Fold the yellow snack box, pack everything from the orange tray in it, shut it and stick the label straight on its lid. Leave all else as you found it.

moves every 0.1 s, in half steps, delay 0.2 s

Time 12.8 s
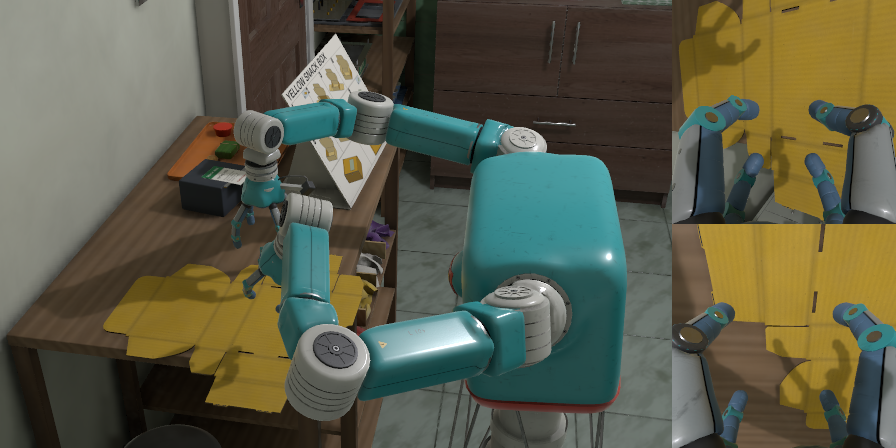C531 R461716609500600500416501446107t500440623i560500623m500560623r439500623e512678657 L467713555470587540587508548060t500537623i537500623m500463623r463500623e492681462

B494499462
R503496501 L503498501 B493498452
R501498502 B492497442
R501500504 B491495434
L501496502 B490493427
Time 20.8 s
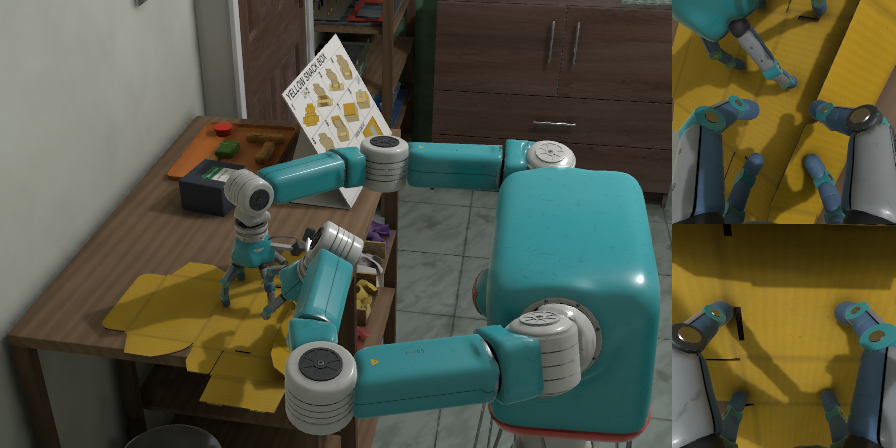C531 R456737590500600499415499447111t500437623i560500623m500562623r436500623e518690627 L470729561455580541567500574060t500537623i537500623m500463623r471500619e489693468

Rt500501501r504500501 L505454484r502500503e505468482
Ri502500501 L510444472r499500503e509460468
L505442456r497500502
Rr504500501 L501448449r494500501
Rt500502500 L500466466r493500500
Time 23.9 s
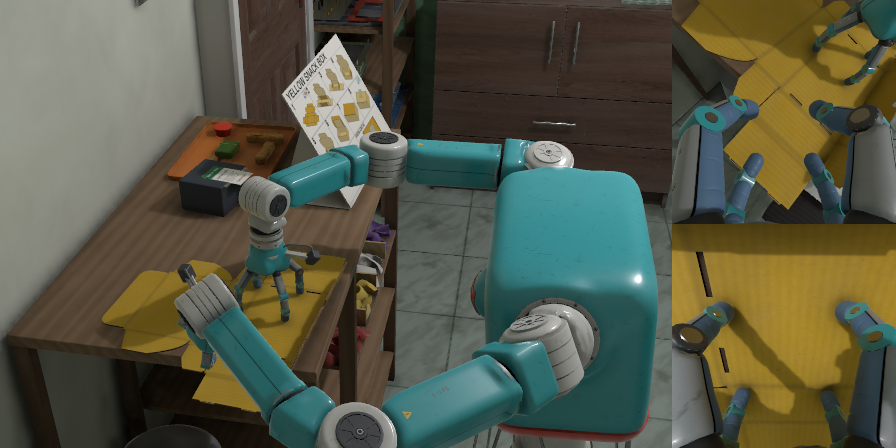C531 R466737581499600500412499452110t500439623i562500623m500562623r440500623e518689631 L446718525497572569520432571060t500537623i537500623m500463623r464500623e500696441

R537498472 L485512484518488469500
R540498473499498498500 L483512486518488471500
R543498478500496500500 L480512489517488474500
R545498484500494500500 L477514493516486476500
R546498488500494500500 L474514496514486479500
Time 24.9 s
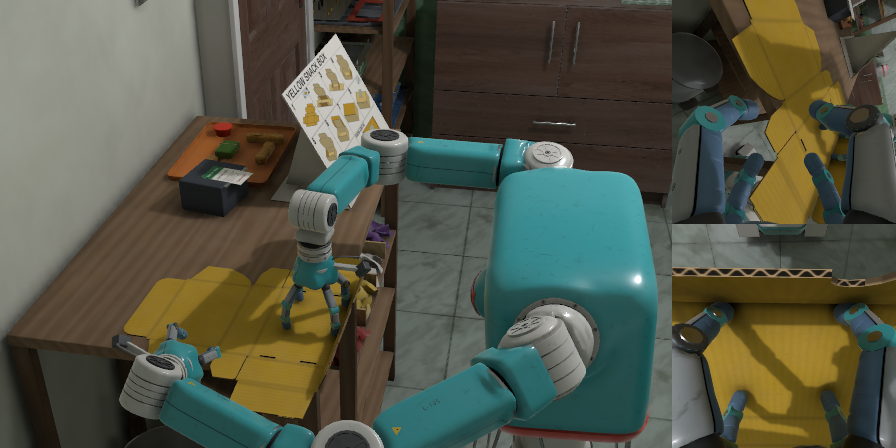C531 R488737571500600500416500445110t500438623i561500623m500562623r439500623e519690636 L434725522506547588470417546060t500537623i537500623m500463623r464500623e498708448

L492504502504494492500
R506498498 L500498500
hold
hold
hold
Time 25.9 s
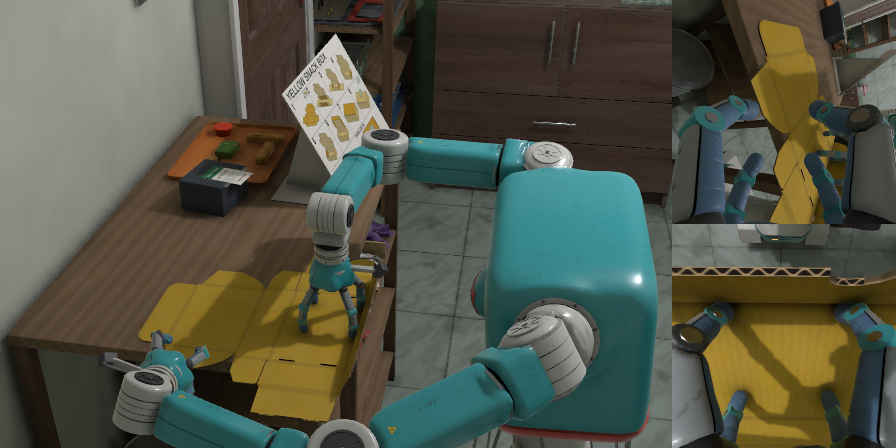C531 R493737570500600500417500444110t500439623i561500623m500562623r439500623e519690636 L431727522504543590461417541060t500537623i537500623m500463623r464500623e497710450

Ri501500500
R503498501501500502500 L503498501
R505500517502500512500 L508500512
R511506536506500525500 L512504526
R516508543505500530500 L515504535503500501500
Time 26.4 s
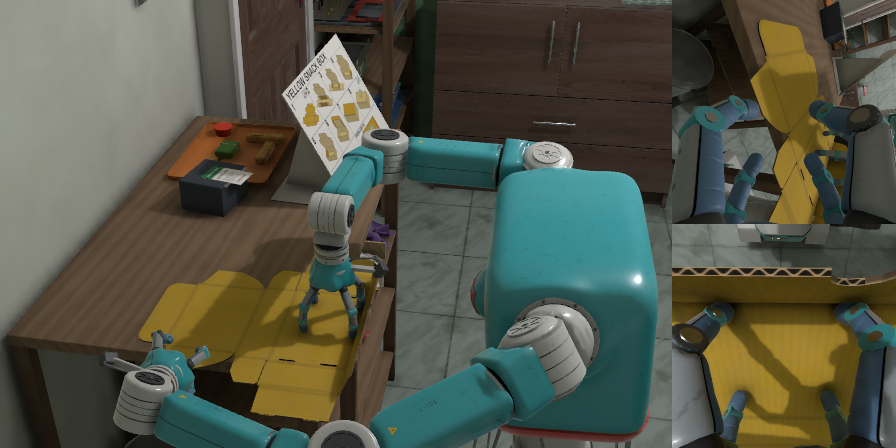C531 R493737571496600501417497444110t500439623i563500623m500562623r439500623e520690638 L431727523504543590461417541060t500537623i537500623m500463623r464500623e497710450

R514512540506498525500i498500500 L515506541504500501500
R508512527503500516500 L512506551508500500500
Rt500499500i499500500 L511508562514500498500
Rt500498500 L510506566516500499500
R499512509499500498500 L511506563515500502500
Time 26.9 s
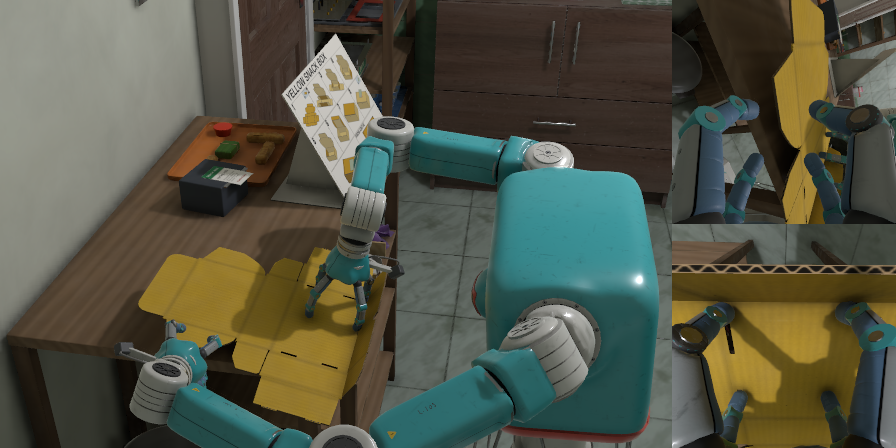C531 R495737578477597505419484443109t500439623i562500623m500562623r439500623e522688646 L435729536504536593461415535060t500537623i537500623m500463623r464500623e497715453

R499514511498500492500 L516494543512504513500
R497514511496500487500r499500500 L520482517508508527500
R496516514495500485500 L524476503506510534500
R497518516497500484500 L527476500506510534500
R493520517497502482500r498500501 L532472501506510534500
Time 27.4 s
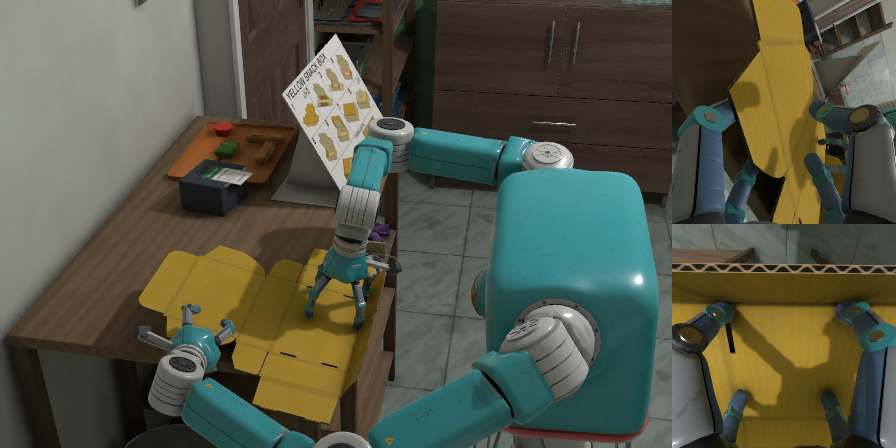C531 R495737578486599503418490443111t500438623i562500623m500562623r440500623e522689646 L440726545504527596480406527060t500537623i539500623m500463623r464500623e498720455

R489522518496502480500 L539470503504510534500i497500500
R489524518497502482500i497500501m500498500r495500500 L541472504505510536500i495500499
R490526516496502487500m500499500r493500500 L543476503502508535500i494500499e516500472
R491526513495500491500t500501500i493500502r491500499 L543480503502508535500i493500499e516498472
Ri492500502r489500499 L545482505502510535500i493500499
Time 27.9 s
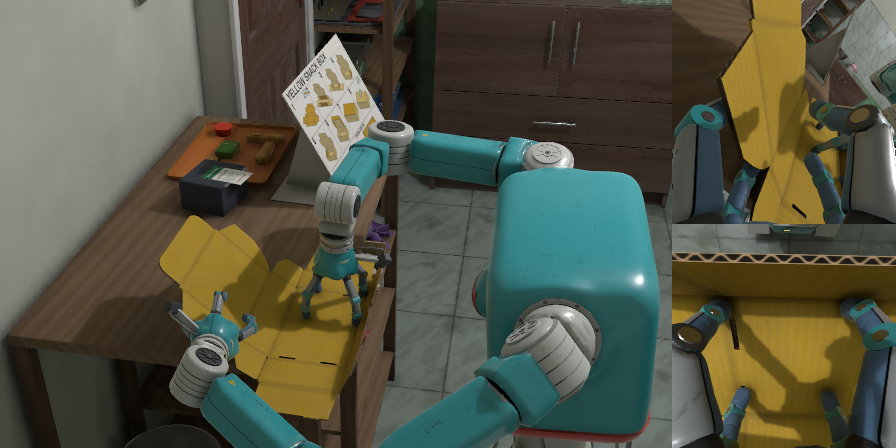C531 R493737580498600501418499443112t500436623i567500622m500562623r444500624e522690646 L450721545504524597511403524061t500537623i540500623m500462623r464500623e502722448

Rt500502500i491500502r487500499 L543488503500510534500
Ri490500503r486500499 L540492502500510534500m500502500
Rt500503500r484500499 L540496500500510534500
R497524509499502496500i489500503r483500498 L539498498500510534500
Ri488500503r482500498 L541500498500510534500
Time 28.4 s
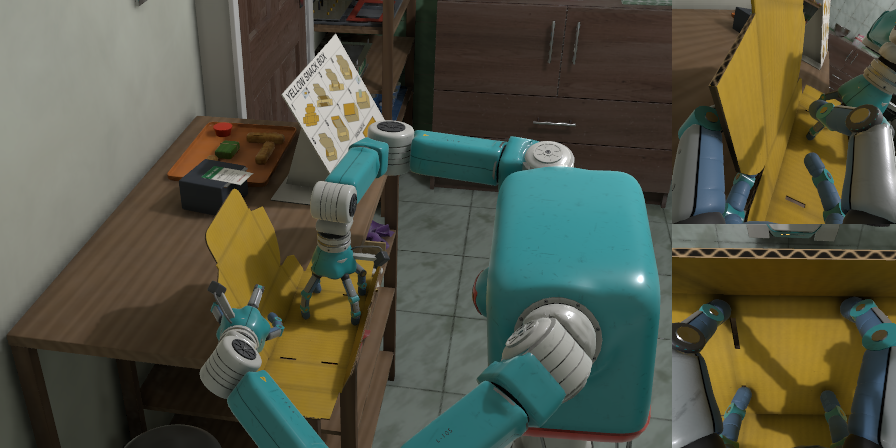C531 R493737580498600501418499443110t500438623i566500622m500561623r445500624e522690646 L462717544504524597547414520061t500537623i535500623m500462623r464500623e506723442

R495526510i487500503r481500497 L541504498498510534500m500503499
Rt500500501i487500502r480500496 L539504496498510534500i500500501
Ri487500502r479500495 L537508497499510532500i502500501
Rt500499500i487500502r478500495 L550522499501506523500i503500501m500502500
Ri487500502r478500495 L559532503501504510500i502500500
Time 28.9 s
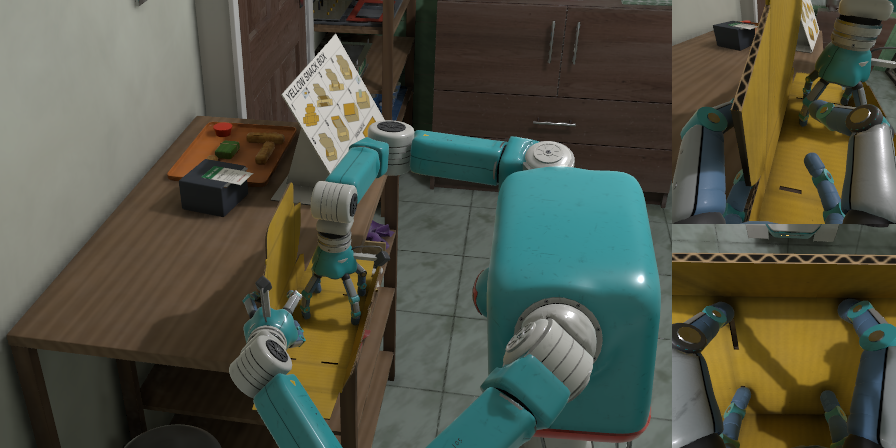C531 R493737580499600501418499443109t500439623i564500623m500561623r443500624e522690646 L473718543504526597573433515060t500537623i535500623m500463623r464500623e511725437

Ri487500502r477500494 L515506500498500492500
Ri488500502 L455476495495496476500
Rr479500493 L414470485493494471500m500503500
Rr479500493 L399478473492494473500
L410488454488494481500m500503500
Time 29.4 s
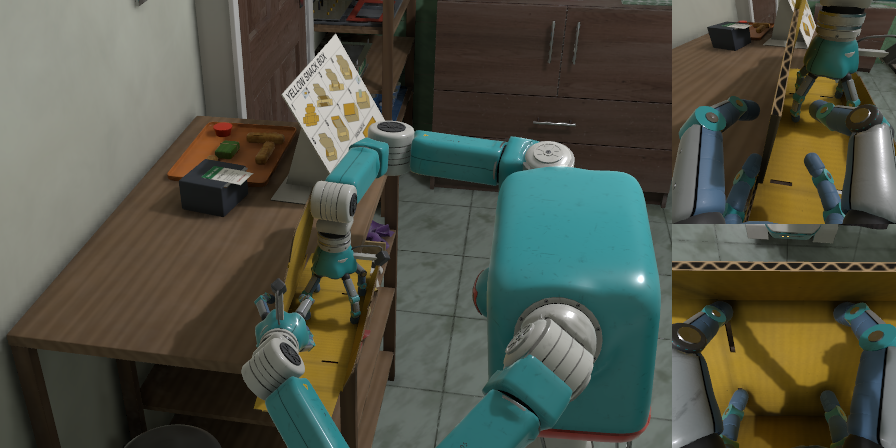C531 R493737580499600500418499442110t500438623i560500623m500561623r439500624e522691646 L469717541504528596567428518061t500537623i536500623m500463623r464500623e511723436

Ri491500502 L426496437485494486500m500500501
L440502420482496491500m500499500
Rt500501501i492500503 L451504415482498495500
Ri493500503 L470502444489498497500m500499500
L488500481m500499500
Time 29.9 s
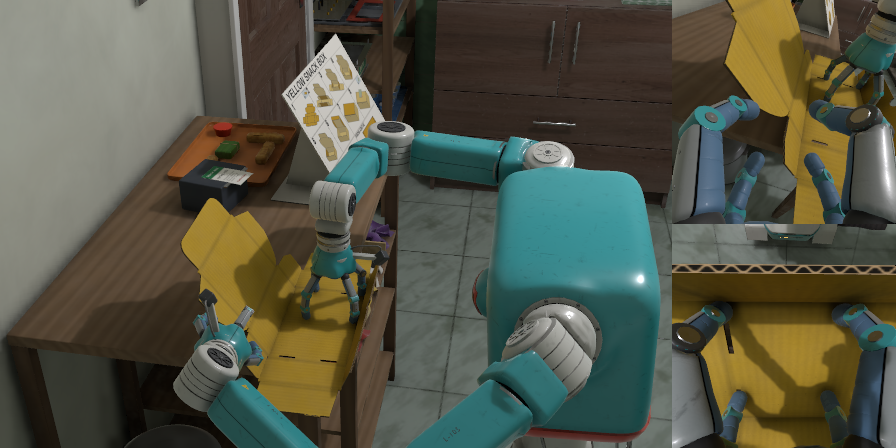C531 R493737580499600499418499443110t500438623i559500623m500561623r438500623e522691646 L450717521504541591557424532059t500537623i537500623m500464623r464500623e507715437

Ri494500502
Ri495500502
hold
Ri496500501r481500494
Rt500501500 L495500504
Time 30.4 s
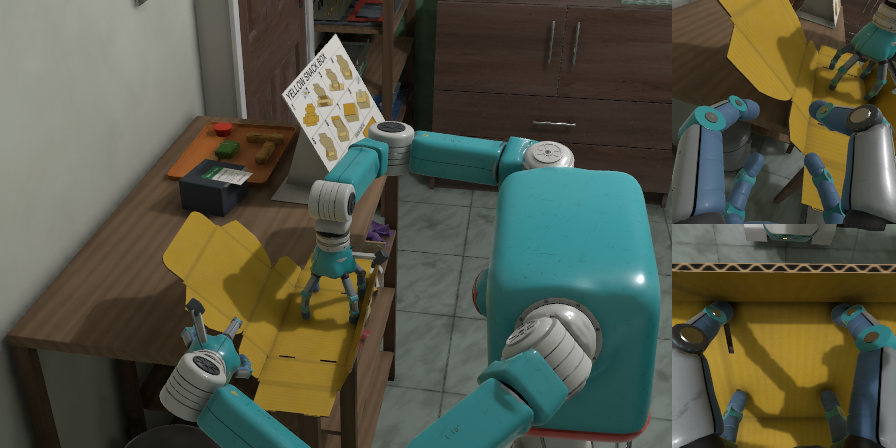C531 R493737580500600499418499443110t500438624i559500624m500561623r438500623e522691646 L449717520504542591556424532060t500537623i537500623m500463623r464500623e507714436

Ri497500501 L493500504
Rt500502500i498500501 L493500504
R495526512 L495500504
Ri499500501
Rr481500494
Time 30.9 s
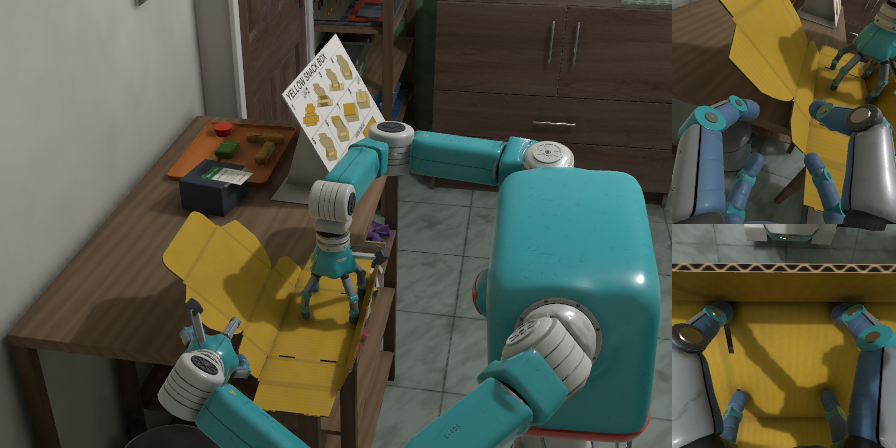C531 R493737580499600499418499443110t500438623i559500624m500561623r438500623e522691646 L449717520504542591556424532060t500537623i537500623m500463623r464500623e506714437

Rt500501500 L499498503498500501500
Ri500500501 L500504506498504513500
Rr482500494 L502510512498508528500
Ri501500501 L503516516500510534500
Ri501500500 L501516516499510536500
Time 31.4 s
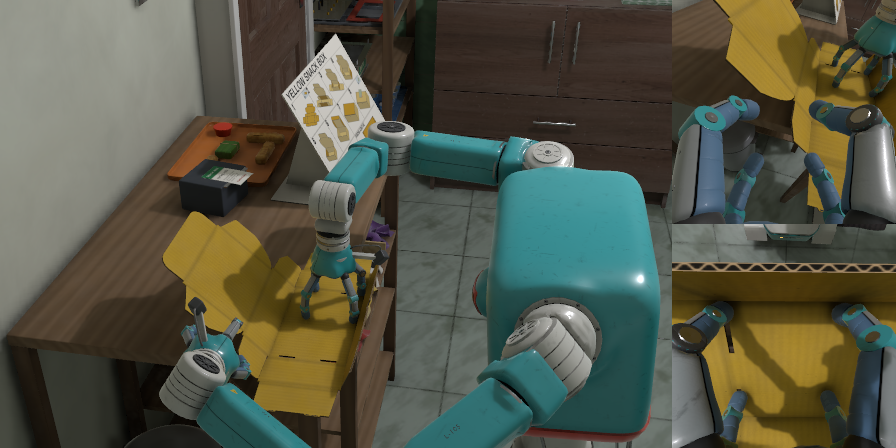C531 R493737580499600499418499443110t500438623i560500624m500561623r438500623e522691646 L449719521503543590565430531060t500537623i537500623m500463623r464500623e507715437

Ri501500500r481500494 L500516515499510538500
L502514514499510538500
Rt500501500i502500500 L503516516499510536500
L503514516499510536500
L503514516499510536500
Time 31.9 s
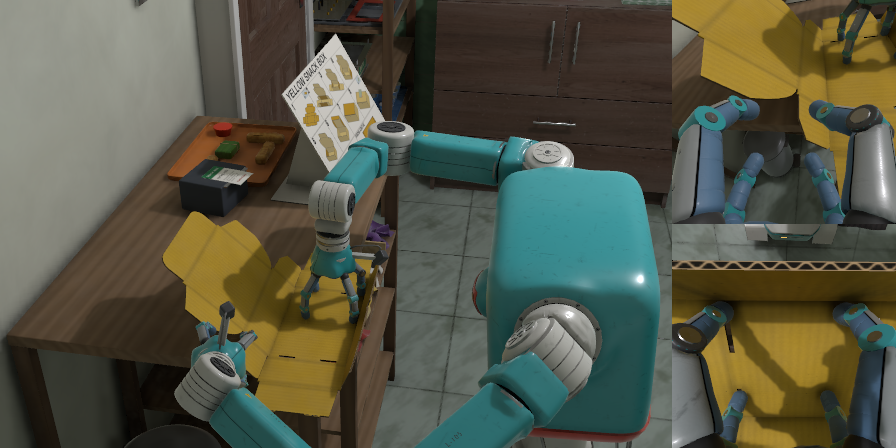C531 R493737580499600499418499443110t500438623i560500623m500561623r439500623e522691646 L450723525496543590587457524060t500537623i537500623m500463623r464500623e508720437

Ri502500501r480500494 L502514514499510536500
L502516514499510536500
Ri503500501 L503516516499510536500
L505512536501508529500
L509508556500506521500
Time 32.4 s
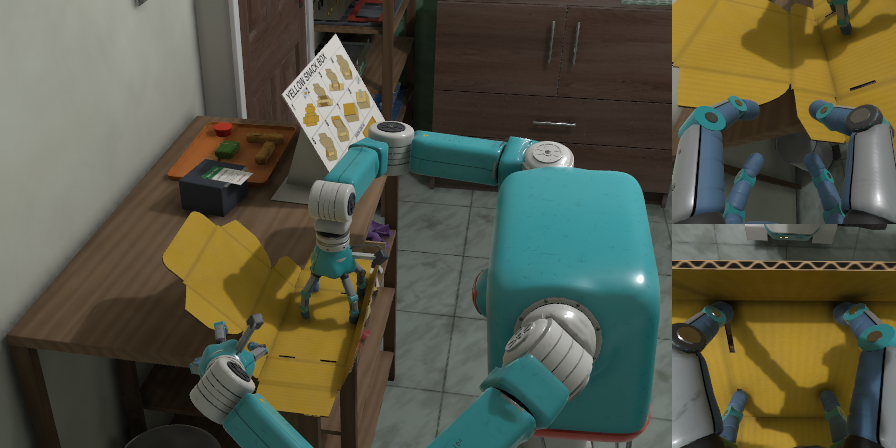C531 R493737580499600499418499443109t500439623i560500623m500561623r439500623e522691646 L451728529490542590598490515060t500537623i537500623m500463623r464500623e510725438

Ri504500500 L530486543499504511500
L553460515
L565456515500500500500
Rr479500493 L564468537
L546482559
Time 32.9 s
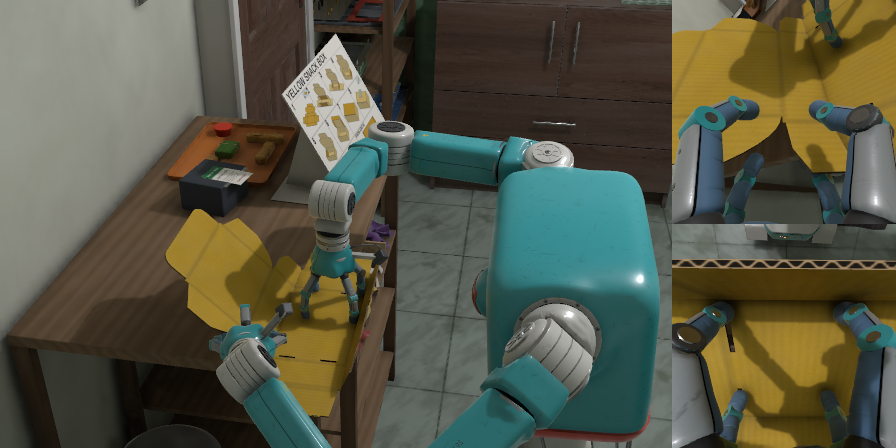C531 R493737580499600499418499443109t500439623i561500624m500561623r439500623e522691647 L464722538489540591599500512060t500537623i537500623m500463623r463500623e511724437

Ri504500499 L527494573
Rt500500501i505500499r478500493 L504510574
L487520565
L491502518
L507474460498502501500
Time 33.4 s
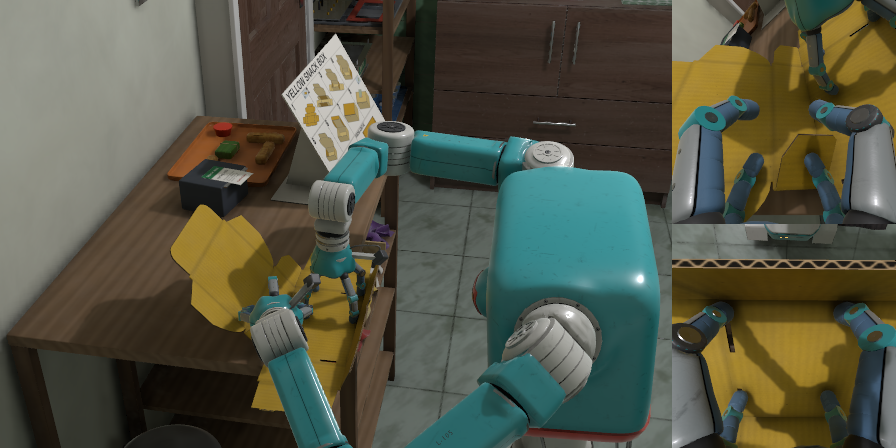C531 R493737580500600500418500443109t500439623i561500623m500561623r439500623e522691646 L468723554489540591599500511060t500537623i537500623m500463623r463500623e505725446

L509472426493512504500
Rr505500502 L506490425490524507500
Rt500499500i498500500r516500505 L504500432488530508500
Rt500502500i496500501m500496501r513500506 L509502434488530508500
Rt500507501i489500502m500489502r514500505 L532504440492522507500
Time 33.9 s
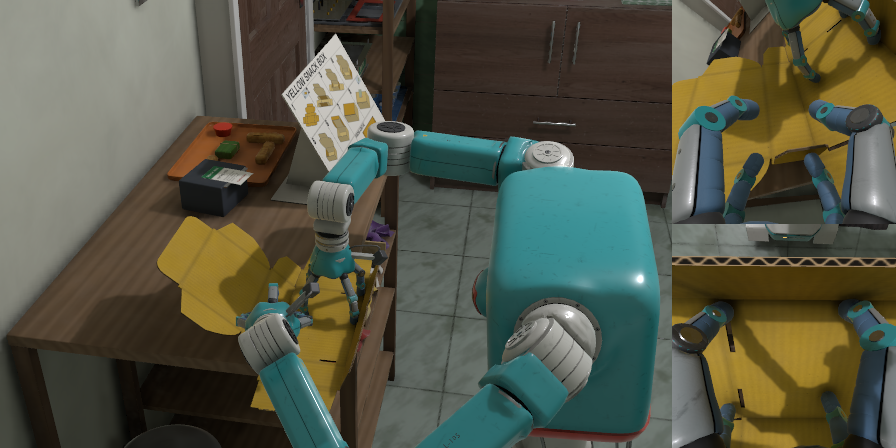C531 R493737580500600500418500443110t500438623i564500623m500562622r428500621e522691646 L470720538501546589600505497060t500537623i537500623m500463623r463500623e509721437

Rt500513501i481500502m500481502r518500504 L558508444495510504500e549490443
Rt500519501i472500501m500472501r527500503 L575510452e563490434
Rm500474501r526500503 L582512460e569490439
Rt500510501i481500501m500485501r519500502 L587518471
Rt500500501i493500501m500500501r512500501 L588524485
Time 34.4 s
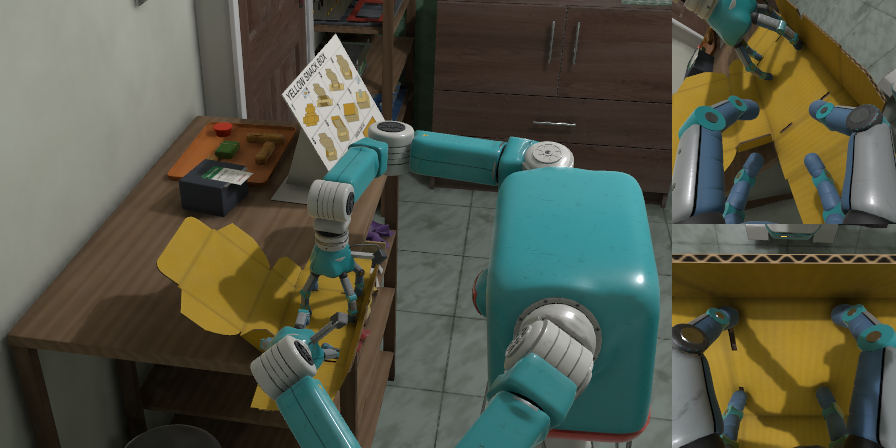C531 R493737581499600500417499444083t500449623i553500624m500546624r441500625e522690646 L486722524507550586599508487060t500537623i537500623m500463623r463500623e523718423

Rt500495501i498500501m500508501r508500500 L575524519
Rt500493500i501500501m500511501r505500500 L549516550
Rt500491500i503500501m500513501r502500500 L499500551
Rt500494499i506500500m500514500r499500499 L452486546r506500501
Rt500496500i509500501m500513500r499500500 L432482557r511500502
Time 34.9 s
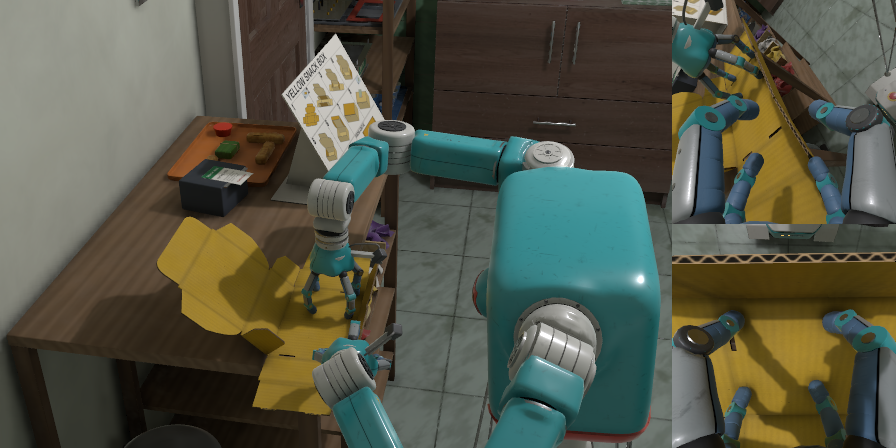C531 R493737582499600499417498444088t500444624i548500624m500546624r442500624e522691647 L499726528507552585599508487060t500537623i537500623m500463623r453500622e527717419

Ri511500500m500513499 L445484573r514500502
Rt500497499r499500500 L470488578r512500501
Rt500496499m500509499r498500500 L495496577r508500500
Ri512500500 L519504569
L536508554r503500499
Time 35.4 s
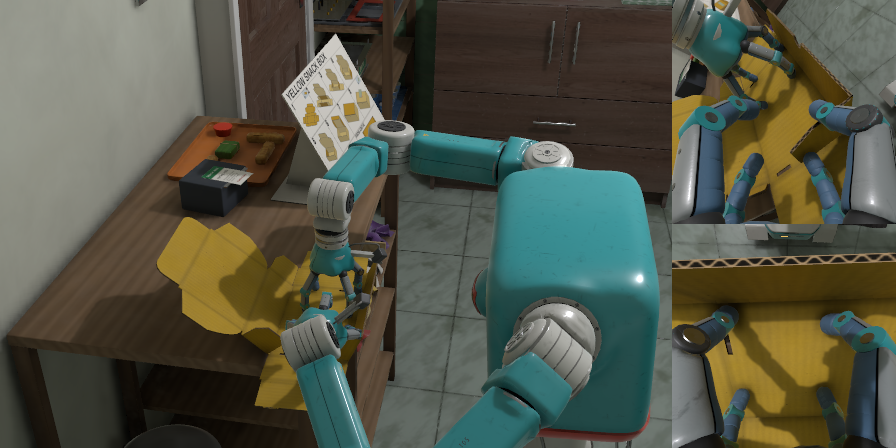C531 R493737582499600499417499444103t500441623i548500623m500558624r442500623e522691647 L491724545508550586599508486060t500537623i537500623m500463623r466500624e510721435

L511496503r501500499
Rm500501500 L473478446r500500499
Rr498500500 L465478406r498500499
L484486394r496500500
L497494390r495500500
